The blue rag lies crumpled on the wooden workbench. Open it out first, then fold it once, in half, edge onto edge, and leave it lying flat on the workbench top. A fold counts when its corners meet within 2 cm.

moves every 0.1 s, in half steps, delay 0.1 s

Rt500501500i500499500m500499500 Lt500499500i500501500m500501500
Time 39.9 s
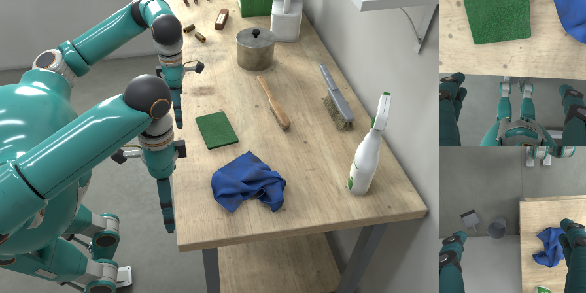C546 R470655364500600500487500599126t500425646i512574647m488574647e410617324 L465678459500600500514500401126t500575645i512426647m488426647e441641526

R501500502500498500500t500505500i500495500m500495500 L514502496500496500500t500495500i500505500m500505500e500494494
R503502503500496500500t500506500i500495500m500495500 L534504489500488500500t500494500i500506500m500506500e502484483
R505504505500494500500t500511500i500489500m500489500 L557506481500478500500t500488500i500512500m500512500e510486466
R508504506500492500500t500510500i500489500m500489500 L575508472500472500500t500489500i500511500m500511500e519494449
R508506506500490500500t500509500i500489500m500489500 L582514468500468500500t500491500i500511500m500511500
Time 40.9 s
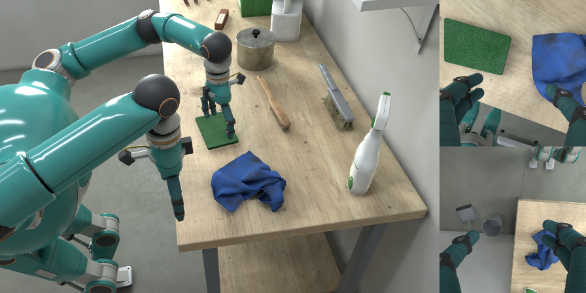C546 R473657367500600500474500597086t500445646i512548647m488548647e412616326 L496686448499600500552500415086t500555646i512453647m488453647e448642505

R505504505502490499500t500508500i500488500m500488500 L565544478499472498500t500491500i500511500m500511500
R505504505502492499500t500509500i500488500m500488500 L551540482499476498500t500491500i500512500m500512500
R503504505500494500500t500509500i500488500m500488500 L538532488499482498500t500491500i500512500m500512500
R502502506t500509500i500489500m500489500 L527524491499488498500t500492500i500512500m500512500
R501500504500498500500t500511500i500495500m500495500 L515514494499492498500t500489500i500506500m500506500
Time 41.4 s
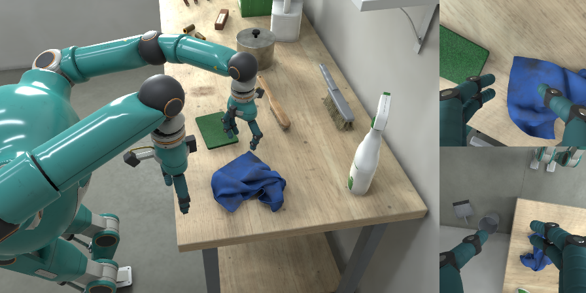C546 R474658368500600500467500594055t500458646i512530647m488530647e414616327 L510696443499600500570500428056t500542646i512469647m488469647e451649487

Rt500512500i500496500m500496500 L505506497t500488500i500506500m500506500
Rt500512500 Lt500488500i500504500m500504500
Rt500504499i500495499m500495499 Lt500498499i500503499m500503499
Rt500501500i500499500m500499500 Lt500491497i500509498m500509498
Rt500505499i500496499m500496499 Lt500495500i500501500m500501500
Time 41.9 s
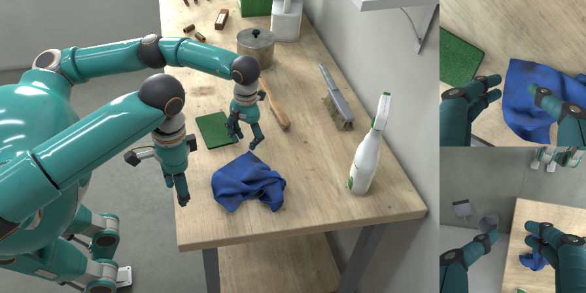C546 R474658369500600500466500594035t500471645i512524646m488524646e414615328 L512697442500600500572500430035t500529646i512477646m488477646e451650485

Rt500513497i500492498m500492498 Lt500491498i500505499m500505499
R499498498502498499500t500503500i500499500m500499500 Lt500485496i500509497m500509497
R500496494503498497500i500503501m500503501 Lt500500501i500497501m500497501
R503494489507498494500
R505494486509496494500e487508483 Li500493502m500493502
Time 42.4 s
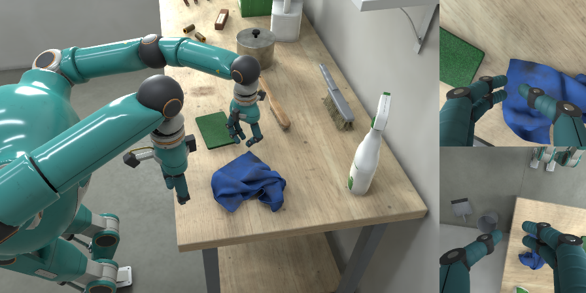C546 R474657368501600502465499594029t500476645i512522646m488522646e413616327 L512697442500600500572500430018t500518644i512483645m488483645e451650485

R506492484512494491500e483508482
R508490483513492488500i500501500m500501500e483514474
R509490481515490488500e483520469
R511490480519490485500e483524467
R511492480521488484500e482530463
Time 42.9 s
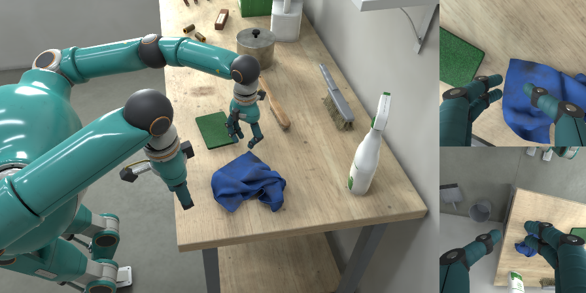C546 R477655364511598515458491590032t500475645i512524647m488524647e409620320 L512697442500600500572500430028t500523646i512478647m488478647e451650485

R514492482520484482500e486536462
R517492485521482480500e490540461
R518494491523480477500e494546462
R522494498525478477500e499550465
R524496504524476475500e506554469
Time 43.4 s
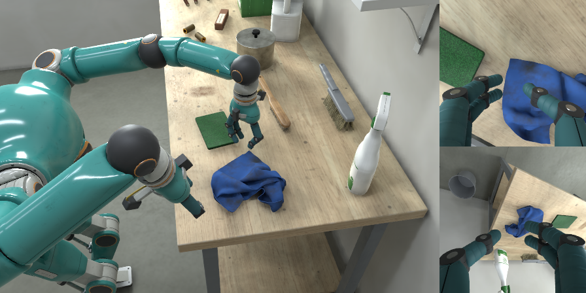C546 R481652361524589538442482579032t500475645i512524647m488524647e406630310 L512697442500600500572500430028t500523646i512478647m488478647e451650485

R526496514524474473500e513556472
R528496526524472473500e523558477
R530494535523470471500e531556485
R530496544519468472500e539554492
R529498552516468473500e549552499
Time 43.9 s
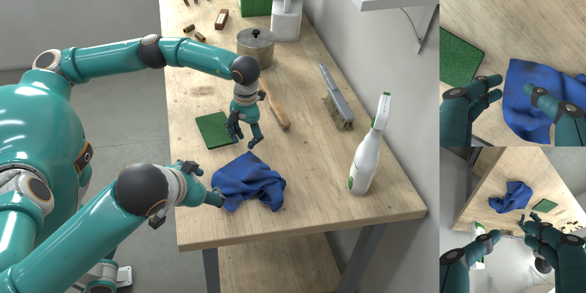C546 R489651367531571563419485557032t500475645i512524647m488524647e410645303 L512697442500600500572500430028t500523646i512478647m488478647e451650485

R526508559510468475500e553546506
R522524560503468481500e556538514
R519540561494468485500e560532521
R514560560483466490500e562522529
R511576555472468495500e563518535
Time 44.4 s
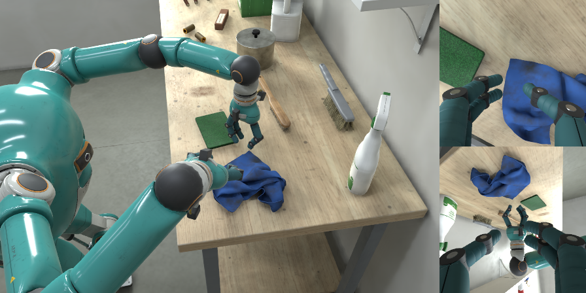C546 R495657384522564573404500528032t500475645i512524647m488524647e426657306 L512697442500600500572500430028t500523646i512478647m488478647e451650485

R506582546465470499500e561508542
R502580537461470500500e555502541
R500576529459472501500e551496542 Le501500502
R497566521459474501500e545490544 Le499498502
R496558516458476499500e541488543
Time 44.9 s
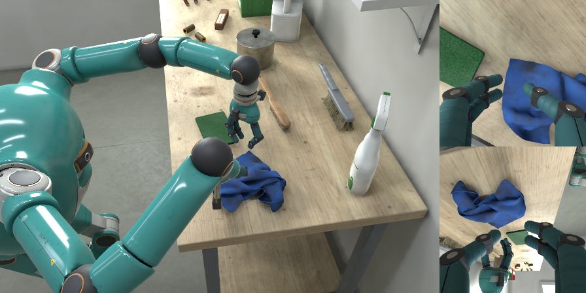C546 R495679394504586550400505499032t500475645i512524647m488524647e442659317 L512697442500600500572500430028t500523646i512478647m488478647e451650485

R497546511460478498500e536484542 Le498494501
R498538507462480498500e531482539 Le501498502
R501532504466482497500e527484538
R502518501470484496500e521482534
R500514500472488497500e516480529
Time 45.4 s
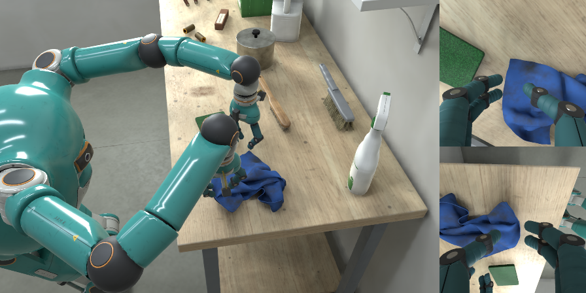C546 R495690395499598518403503478032t500475645i512524647m488524647e451655327 L512697442500600500572500430028t500523646i512478647m488478647e451650485

R499510498477490498500
R501506498482492496500
R501506498487494497500
hold
R500500500498498501500
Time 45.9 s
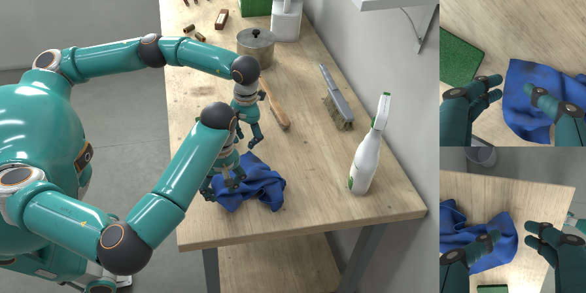C546 R495693394500600500405500470032t500475645i512524647m488524647e454652333 L512697442500600500572500430028t500523646i512478647m488478647e451649485

hold
hold
R501508502500490500500 L503508503500506500500
R502518501500480500500 L503518505500512500500t500499500i500501500m500501500
R505526503500474500500 L504526507500516500500
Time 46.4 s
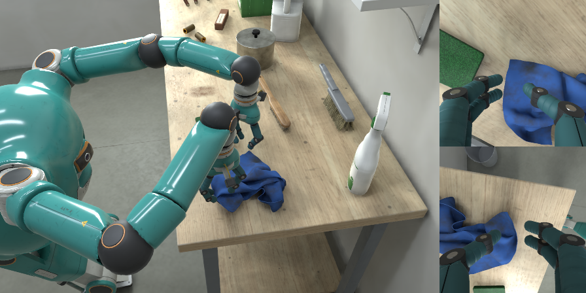C546 R495694394500600500406500465032t500475645i512524647m488524647e455652334 L512698443500600500570500428028t500523646i512478647m488478647e451650485

R505528505500470500500e502506501 L506528507500520500500
R505530505500468500500 L506532507500522500500
R502528501499468498500 L503532505500520500500
R502536499500474500500 L503532503
R502540499500480500500 L501532502500504500500
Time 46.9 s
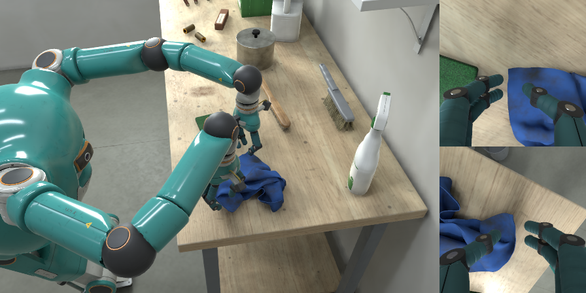C546 R496701395500600500420500440032t500475645i512524647m488524647e455655334 L513706444500600500556500417026t500522646i512479647m488479647e452654487

R502538501 L501526502
R502530501 L501518502
R502518499 L498512501
R500512500t500504500i500496500m500496500 L500508500t500497500i500503500m500503500
R500506500t500503499i500497499m500497499 L501508498t500496499i500503499m500503499
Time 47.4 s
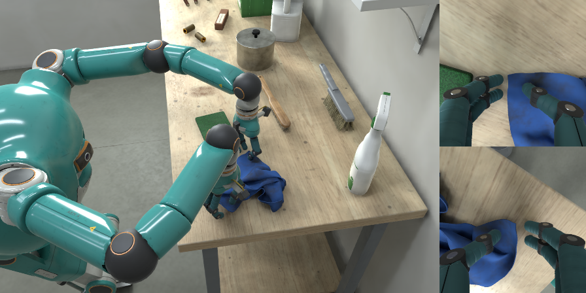C546 R497709395500600500424500435032t500475645i512524647m488524647e456659333 L513711445501600500555499417026t500522646i512479647m488479647e453657489

Rt500503500i500497500m500497500 L503508495t500492497i500506498m500506498
R502500501t500505500i500495500m500495500 L505508495t500489496i500508497m500508497
Rt500508500i500492500m500492500 L507508494t500492498i500506499m500506499
Rt500504500i500495500m500495500 L504506493t500492498i500506499m500506499
Rt500504500i500495500m500495500 L504504491i500505499m500505499
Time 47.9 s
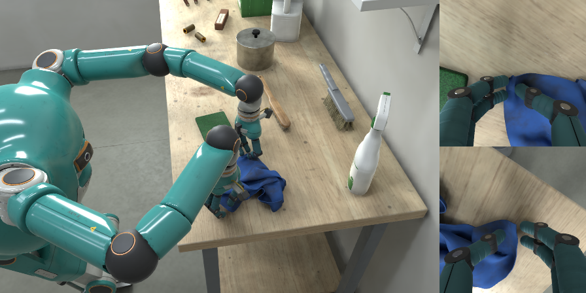C546 R497710395500600500424500435016t500483645i512517647m488517647e456659333 L514712443500600500555500417007t500511642i512487644m488487644e453657486

Rt500504500i500495500m500495500 L504504491t500495499i500505499m500505499
R502500501i500495500m500495500 L504502491t500496499i500505499m500505499
Rt500504500i500495500m500495500
R501498502t500504500i500495500m500495500 L501500498t500497500i500503500m500504500
R500496500t500504500i500495500m500495500 L502498499i500503500
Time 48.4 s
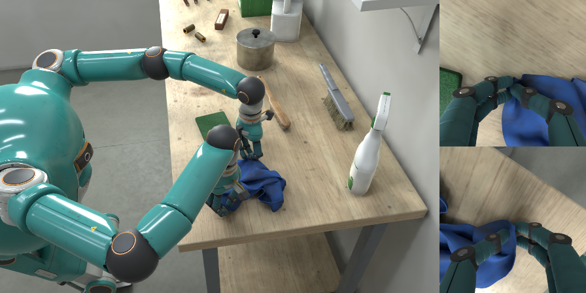C546 R497710396500600500424500435005t500488645i512510647m488510647e456659334 L515712442500600500555500417000t500506641i512492643m488492643e452658482

R500492500t500504500i500495500m500495500 L500494500500498500500t500496499i500504499m500504499
R503480497501502498500t500504500i500495500m500495500 L500480500501492496500t500495498i500505499m500505499
R510462497500506494500t500504500i500495500m500495500 L501462502502484491500
R514440496502512491500t500505500i500495500m500495500 L499440502500476485500
R520424497503516489500 L499422502499468482500t500494498i500505498m500505498
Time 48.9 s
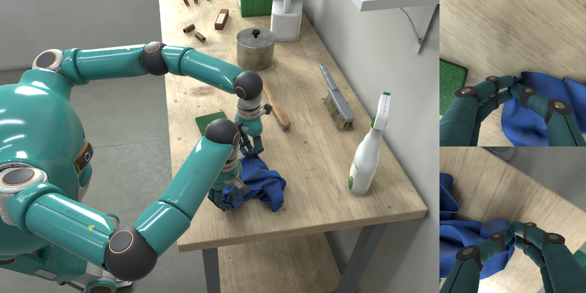C546 R499703395503600500422503437000t500492646i512505648m488505648e456657334 L515706442504600501562498422000t500505642i512493644m488493645e452655484

R531412494503520487500t500504498i500496498m500496498 L504412501498462478500
R541408491504522484500t500510496i500491496m500491496 L511410501498458476500i500505498m500505498
R547406491504522484500t500514493i500487494m500487494 L518406504495458474500i500506498m500506498
R549408491504520484500t500516492i500486493m500486493 L520404507493458475500t500493497
R552414492506520484500i500487494 L520406507491460475500
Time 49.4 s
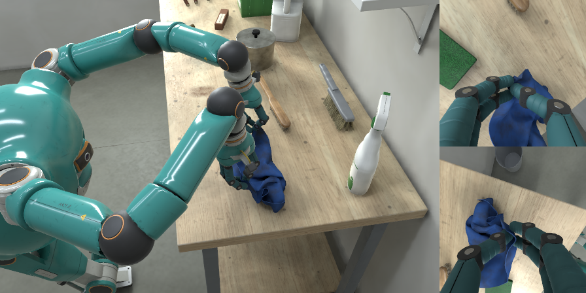C546 R509679393516599502413516454000t500493646i512503648m488504648e456648337 L518682443526597503584479449000t500505643i512493645m488493645e449641489

R553420490506520484500e499460525 L520408507491462473500
R560418492508522483500e501460533 L523410508489462474500
R563416496508522483500 L521416509487464475500m500507498
R565418497508520483500m500487494 L525416508485464475500
R567424494508520483500 L530418511485466475500i500507498
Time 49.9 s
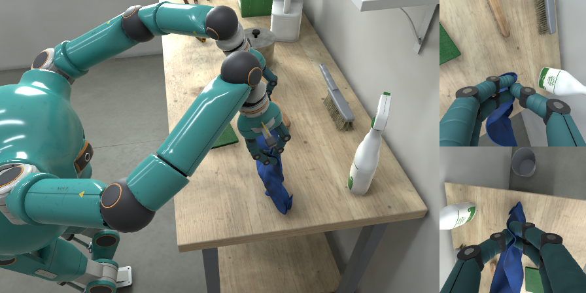C546 R525656391531595504409531473000t500493646i512503648m488504648e457638346 L525657445546588506588455484000t500505643i512494645m488494645e444630487

R558436493507516486500 L525428508486472479500t500492497
R548448495505512488500 L520442507489478482500
R536462496506510490500 L518458506492484486500i500507497m500507497
R524474498504508493500 L513472503493490489500t500491496
R514486498 L506486500i500508497
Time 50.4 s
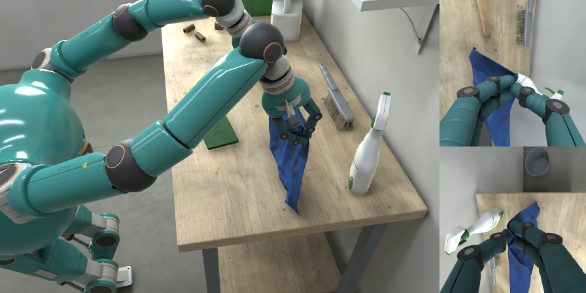C546 R538641390541591506410541487000t500493646i512503648m488504648e458630361 L531641447559581508580441509000t500505644i512494646m488494646e440625480

hold
Lm500508497
L502500499
hold
L500500500t500490495
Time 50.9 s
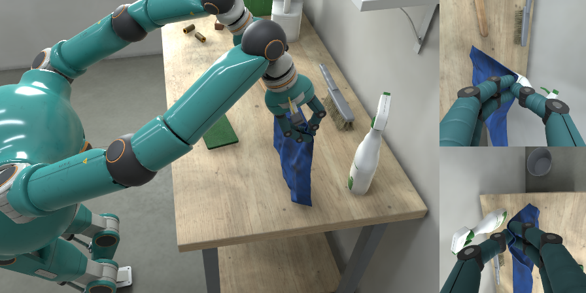C546 R540640390542591506410542488000t500493646i512503648m488504648e458629363 L532640447560580508579440510000t500505644i512494646m488495646e440625479

hold
hold
hold
hold
hold
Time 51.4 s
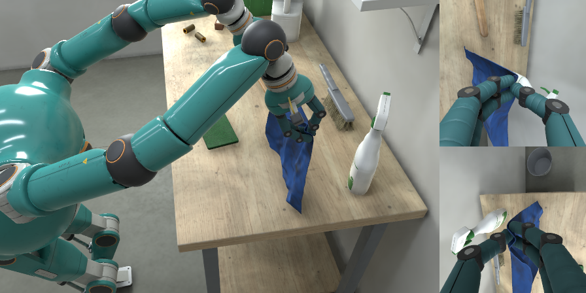C546 R540640390542591506410542488000t500493646i512503648m488504648e458629363 L532640447560580508579440510000t500505644i512494646m488495646e440625479

hold
hold
hold
hold
hold
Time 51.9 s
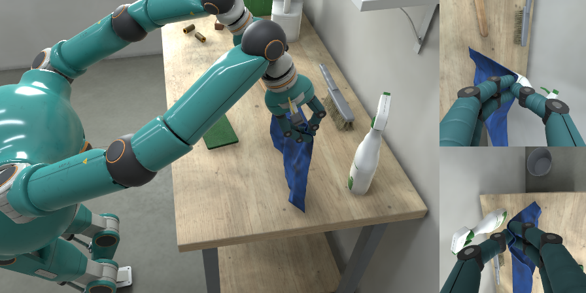C546 R540640390542591506410542488000t500493646i512503648m488504648e458629363 L532640447560580508579440510000t500505644i512494646m488495646e440625479

hold
hold
hold
hold
hold
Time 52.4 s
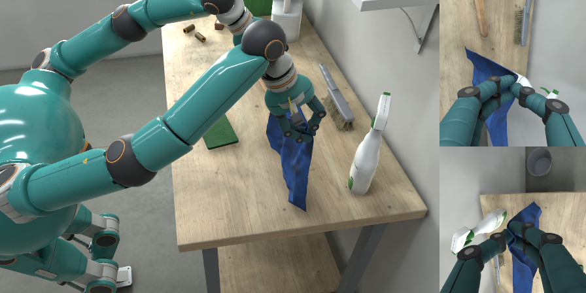C546 R540640390542591506410542488000t500493646i512503648m488504648e458629363 L532640447560580508579440510000t500505644i512494646m488495646e440625479

hold
hold
hold
hold
hold
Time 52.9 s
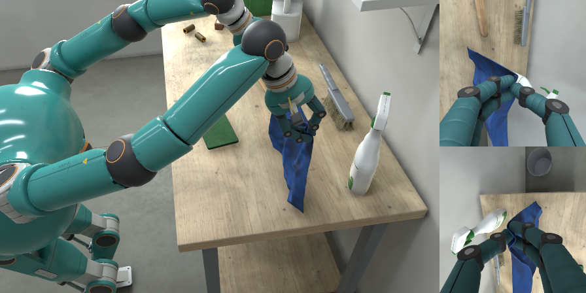C546 R540640390542591506410542488000t500493646i512503648m488504648e458629363 L532640447560580508579440510000t500505644i512494646m488495646e440625479

hold
hold
hold
hold
hold
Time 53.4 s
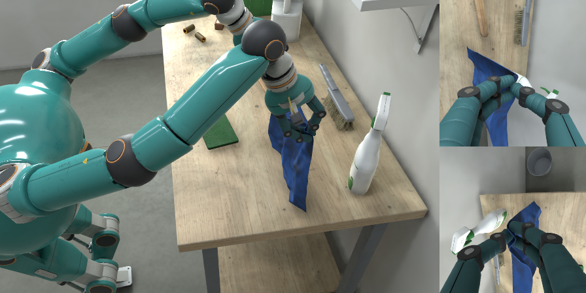C546 R540640390542591506410542488000t500493646i512503648m488504648e458629363 L532640447560580508579440510000t500505644i512494646m488495646e440625479

hold
hold
hold
hold
hold
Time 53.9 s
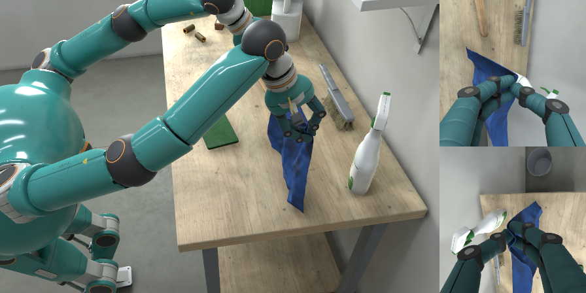C546 R540640390542591506410542488000t500493646i512503648m488504648e458629363 L532640447560580508579440510000t500505644i512494646m488495646e440625479

hold
hold
hold
hold
hold
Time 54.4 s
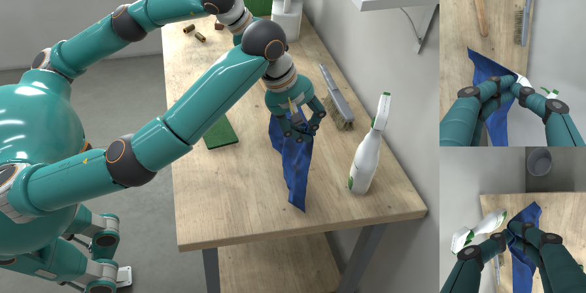C546 R540640390542591506410542488000t500493646i512503648m488504648e458629363 L532640447560580508579440510000t500505644i512494646m488495646e440625479

hold
hold
R494522500 L493524498
R487548499 L484550496
R478570496 L476572496
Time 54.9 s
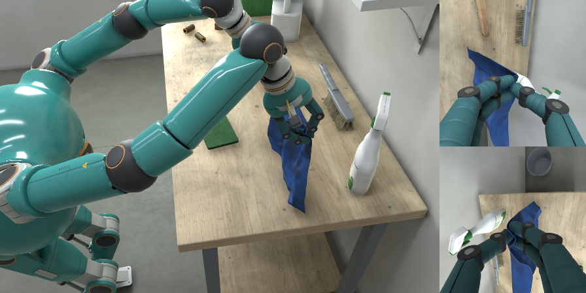C546 R538643390542591505410542488000t500493646i512503648m488504648e458630361 L530643447560580508579440510000t500505644i512494646m488495646e440625481

R469582494 L467580494
R462586490 L459584494499500502500
R458584489 L455584494499500504500
R452584490 L452584492500500506500
R447584489 L450582491498500509500
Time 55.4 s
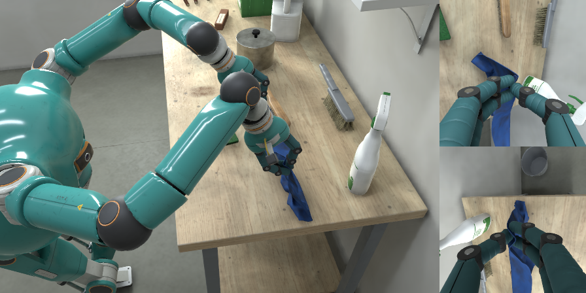C546 R529665388543590505410543488000t500493646i512503648m488504648e455643340 L520665445559580508580440511000t500505644i512494646m488495646e443628499

R445582488 L445580490498500509500
R441578487500498500500 L444580490500500508500
R439572489 L441576489500500508500
R437568488 L439572489498500509500
R432566487e457504456 L435568490498500509500
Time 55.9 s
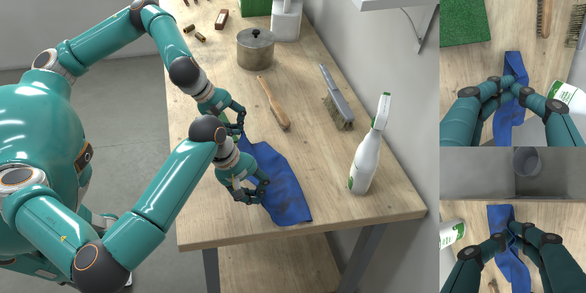C546 R513687385543590505411544488000t500493646i512503648m488504648e447651324 L505686442553584507583446511000t500505644i512494646m488495646e444634506

R428562486 L432564493500500508500
R420556486 L428558494500500506500
R415552485500500500500 L424556494498500509500
R413544486 L417548493498500509500e501504502
R416538487 L417538491500500506500
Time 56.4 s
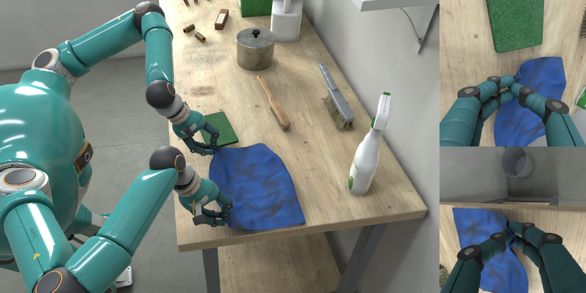C546 R492702381544590505411544488000t500493646i512503648m488504648e434652312 L485703440548588506587452512000t500505644i512494646m488495646e446638509

R427528489 L425528491500500506500
R444518490 L438518492500500506500
R457512495 L453514494
R470506498 L467508494
R485502498 L484502496501500502500
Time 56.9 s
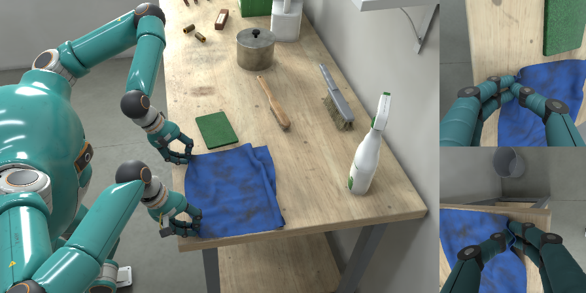C546 R476708379544590505411544488000t500493646i512503648m488504648e423651306 L468709439544589506589455512000t500505644i512494646m488495646e446638508

hold
hold
hold
R500500500
hold
R499502502e503510497 L496500499
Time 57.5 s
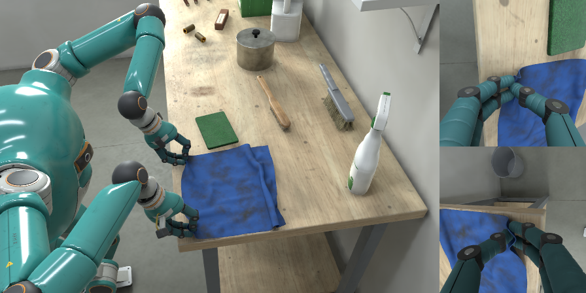C546 R475708378543590505411544488000t500493646i512503648m488504648e422650306 L467709438544590506589456512000t500505644i512494646m488495646e446638507

R495502503e507524496 L492498500
R491502498e504536493 L491498498
R490500494499500504500t500514493i500489494m500488494e505538495 L491498498498500507500t500492496m500507497
R493500496498500517500t500507496i500496497m500495497e518530504 L494498500496500518500t500497498i500503498m500502498
R496498499497500526500t500499499i500504499m500503499 L494498502497500528500t500507501i500494500m500493500
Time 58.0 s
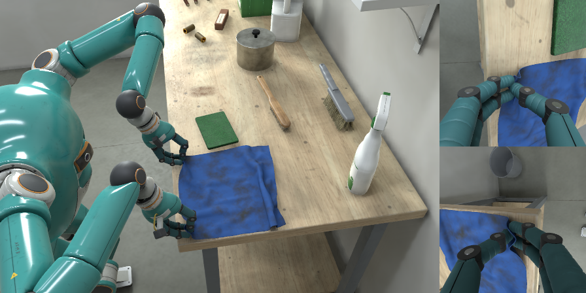C546 R472709378540591505410541487000t500493646i512503647m488504648e423657305 L465709438540591505591459512000t500505644i512494646m488495646e446638507

R494498500496500530500t500491499i500511499m500511499 L492500502496500530500t500511502i500491501m500490501
R489502497496500530500t500490500i500512500m500512500 L488504501496500530500t500512502i500490501
R485502498497500528500i500510500m500510500 L486506502497500528500t500507501i500494501
R482502496496500524500t500497500i500504500m500504500 L484504502496500524500t500502500i500498500
R480500495497500519500 L480502503497500519500
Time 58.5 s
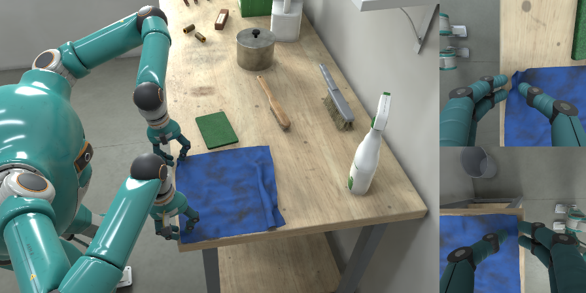C546 R469709378515599502402515487014t500484645i512515647m488515647e431662308 L461709438515599502598485513015t500517646i512485647m488486647e447642511

R480500493497500513500 L480502501497500513500
R481502493 L479502499500500506500
R486492495 L485490500
R495470497 L496468501
R516448500t500498500i500501500m500501500 L519448503498496501500t500501500i500499500m500498500
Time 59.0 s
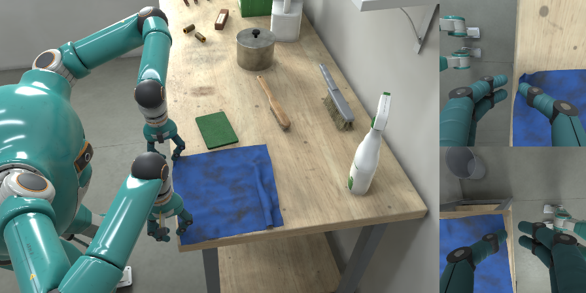C546 R464707376507600501401507486014t500484645i512516646m488515647e431662308 L456708439507600501599493513014t500516646i512485646m488485647e447643512

R548432508499500502500 L550434507494488500500e488474507
R576432515499500504500t500498500i500502500m500502500e562496547 L575432509492484500500t500503500i500498500m500498500e489476505
R598444519499500504500e562480554 L592444512492480500500t500502500i500498500e494488502
R609462518t500498500i500502500m500502500e557470557 L601460514492480500500t500503500i500497500m500498500e499500498
R610478518499500502500i500502500m500502500e550470557 L609480514490480501500e501502496
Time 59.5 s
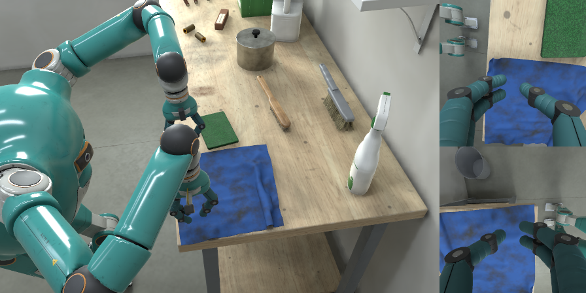C546 R482691379504600500401504486018t500482645i512517646m488517647e442659317 L474692441507600496596495527019t500519646i512483646m488483647e444638513

R610492516t500498500i500503500m500503500e547474560 L614492517490480501500t500502500i500498500m500497500e515520477
R609504514501502502500i500502500m500502500e541478561 L615500521490478501500
R607514513t500498500i500502500m500502500e547492568 L611512520492478502500t500502500i500498500m500497500
R606514511500500500500e544498573 L611510514492480500500
R600522510t500498500i500502500m500502500 L600518510492482500500t500502500i500498500
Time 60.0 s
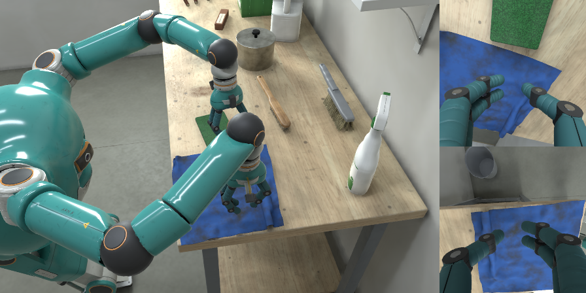C546 R512690383501600500401501487024t500479645i512520647m488520647e455653334 L504691445505599488589501545025t500521646i512480646m488480647e448643506

R584524513498500501500 L582520513494484500500
R566522513 L564520514496488499500m500499500
R546518510t500499500 L546516508i500499500
R530514504 L530514504
R515508500 L515508500
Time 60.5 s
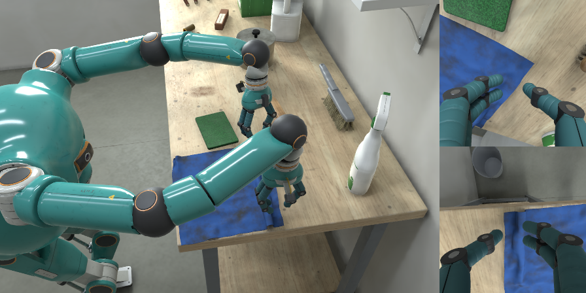C546 R530695386499600500401499487027t500477645i512522647m488522647e464655353 L522695448506598484584504554028t500523646i512478647m488478647e451650488

R504504501
hold
hold
R488516503t500497500i500503500m500503500
R475532507t500496500i500504500m500504500
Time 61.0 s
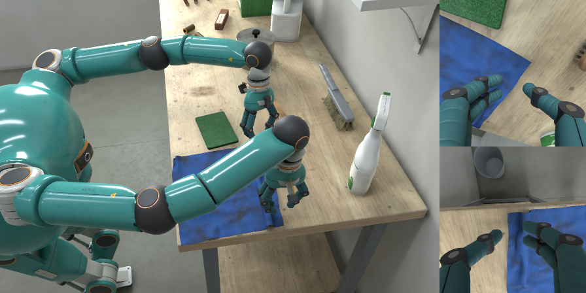C546 R531696386500600499401500487028t500477645i512522647m488522647e465655355 L524696448506599484584503554028t500523646i512478647m488478647e451651485

R469548508t500496500i500505500m500505500
R473554509t500497500
R481550507
R489538505
R494524502502500499500
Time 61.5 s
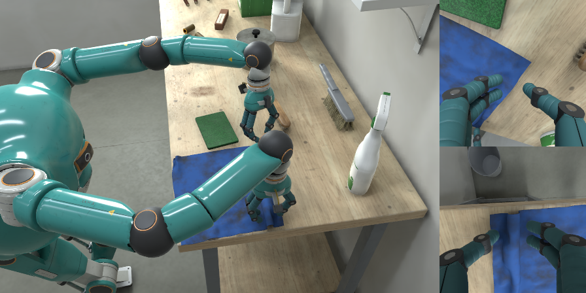C546 R524709388500600499401500487038t500472645i512527647m488527647e463661347 L524696448507599484584503554028t500523646i512478647m488478647e451651485

R498514501t500497500i500503500m500503500
R504508501
R509506502t500496500i500505500m500505500
R509506502t500494500i500508500m500508500
R511506501t500496500
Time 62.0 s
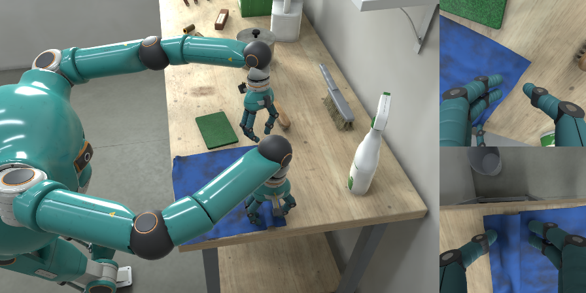C546 R525711388500600500401500487045t500469645i512531646m488531647e463663346 L523696448507599484584503554028t500523646i512478647m488478647e451651485

R511506501t500491500i500511500m500511500
R509506502t500493500i500508500m500508500
R509506502t500490500i500510500m500510500
Rt500492500i500509501m500509500
R502504501
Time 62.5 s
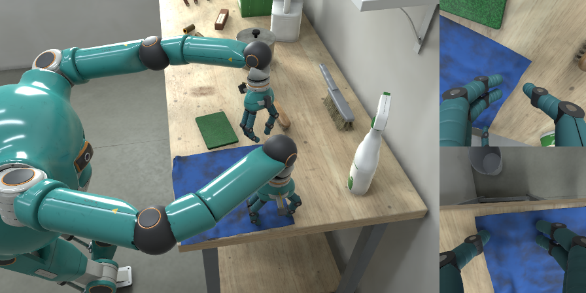C546 R527711389500600500401500487066t500458645i512541646m488541646e464663349 L524696448507599484584503554028t500523646i512478647m488478647e451651485

R502500499t500499500
R502488499t500505500i500497500m500497500
R504472499t500511499i500491499m500490500
R512452497t500516499i500486499m500485500
R519442495t500511499m500489500
